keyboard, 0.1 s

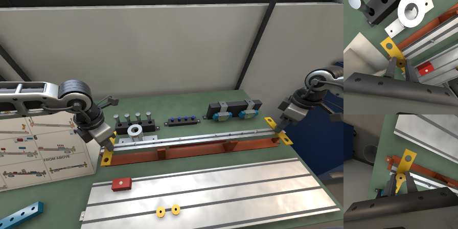R 416 399 320, 0 100 0, -74 0 -67, 25. L -220 399 243, 0 100 0, 76 0 -65, 23. Base. Head -7 46. Camera 512, 0 72 70, 100 0 0

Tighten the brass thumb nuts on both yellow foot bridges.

R> z15 L> z10
